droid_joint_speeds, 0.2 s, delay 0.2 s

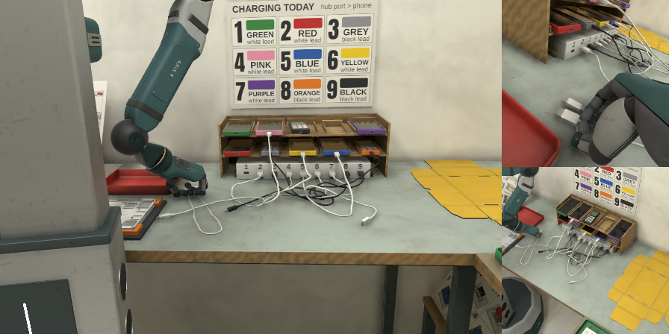R joints 61 89 128 -81 37, 238 -252 817, 42 -1 -91, 0 -100 1, 0, tips 18 35 106, 19 50 108, 7 44 70. Torso joints 854. Base. Camera -742 -263 1178, 95 -14 -29, -15 -99 -3

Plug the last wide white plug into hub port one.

[0.02, -0.05, 0.05, 0.02, 0.01, 1.00, 0.000, 0.007, -0.005, 0.000, -0.006, -0.005, 0.000, 0.000, 0.000, 0.000, 0.000, 0.000, 0.00]
